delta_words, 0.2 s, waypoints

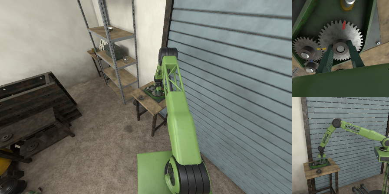R 148 929 971, 0 100 0, 42 0 -91, 39. Base. Head -5 46. Camera 977, 0 72 69, 100 0 0

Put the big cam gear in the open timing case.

R down 2 tipaway 0 close 10 B500500500
